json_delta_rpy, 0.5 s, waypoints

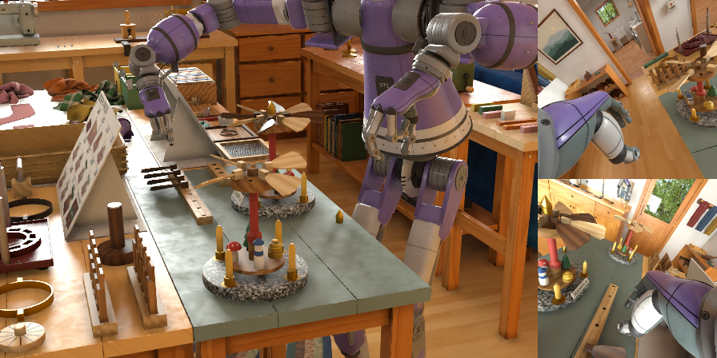R 349 -456 174, -15 12 -98, 59 81 1, 12, tips 15 28 124, 15 66 125, 6 43 74, -10 40 66. L 517 324 327, 2 -2 -100, -94 34 -2, 44, tips 15 -17 124, 23 -76 125, 7 -76 125, -10 -40 66. Base. Camera 1581 1000 701, -70 -63 -32, -67 75 -2

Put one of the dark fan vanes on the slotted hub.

{"right": {"position": {"x": -32.1, "y": -21.6, "z": -102.2}, "rotation": {"roll": -0.1, "pitch": 1.1, "yaw": 4.9}, "thumb": {"thumb_x": 0.1, "thumb_y": -1.0, "thumb_z": 0.0}, "index": {"index_x": -0.6, "index_y": 0.8, "index_z": 0.0}, "middle": {"middle_x": -0.1, "middle_y": 0.2, "middle_z": 0.3}, "ring": {"ring_x": 0.0, "ring_y": 0.0, "ring_z": 0.1}}, "left": {"position": {"x": 0.1, "y": 0.2, "z": 0.1}, "thumb": {"thumb_x": -0.1, "thumb_y": -0.1, "thumb_z": 0.0}, "ring": {"ring_x": 0.0, "ring_y": -0.1, "ring_z": -0.2}}}
